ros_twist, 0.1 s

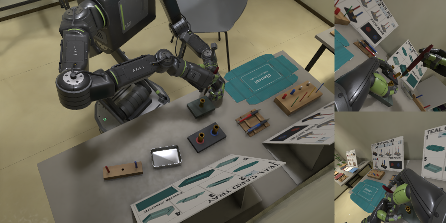R 498 -17 942, 16 82 -55, 98 -20 0, 2, tips 15 34 124, 16 57 125, 7 45 63, -10 43 56, -22 42 51. L 490 -18 816, 1 -100 0, -100 -1 0, 40, tips 15 -19 125, 24 -74 125, 6 -74 126, -10 -40 66, -21 -39 60. Base. Camera 714 -633 1640, -31 45 -84, 80 60 3

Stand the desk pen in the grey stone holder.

right_twist: {linear: {x: -0.010, y: -0.067, z: -0.002}, angular: {x: 0.53, y: -0.09, z: -0.01}}
right_gripper: {position: 0.000}
right_thumb: {thumb_x: 0.000, thumb_y: 0.000, thumb_z: 0.000}
right_index: {index_x: 0.000, index_y: 0.000, index_z: 0.000}
right_middle: {middle_x: 0.000, middle_y: 0.000, middle_z: 0.000}
right_ring: {ring_x: 0.000, ring_y: 0.000, ring_z: 0.000}
right_little: {little_x: 0.000, little_y: 0.000, little_z: 0.000}
left_twist: {linear: {x: 0.004, y: 0.022, z: 0.002}, angular: {x: 0.00, y: 0.00, z: 0.00}}
left_gripper: {position: 0.040}
left_thumb: {thumb_x: 0.000, thumb_y: 0.000, thumb_z: 0.000}
left_index: {index_x: 0.000, index_y: 0.000, index_z: 0.000}
left_middle: {middle_x: 0.000, middle_y: 0.000, middle_z: 0.000}
left_ring: {ring_x: 0.000, ring_y: 0.000, ring_z: 0.000}
left_little: {little_x: 0.000, little_y: 0.000, little_z: 0.000}
cmd_vel: {linear: {x: 0.000, y: 0.000}, angular: {z: 0.00}}
